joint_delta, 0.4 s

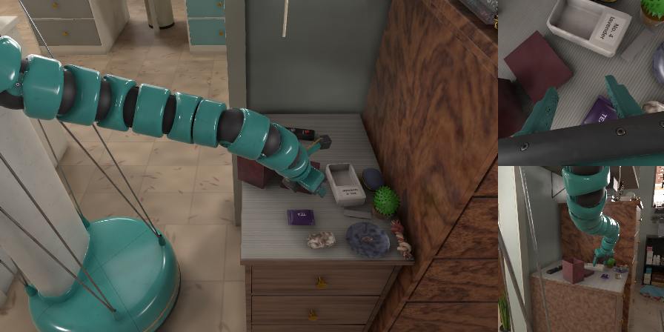R joints 49 7 -29 11 -23 -22 -64, 718 -96 740, 39 38 -84, 69 -72 -1, 65. Torso joints 741. Camera 566 -733 1406, -1 73 -69, 100 0 -1

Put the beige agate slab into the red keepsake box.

R479493530524458521701496
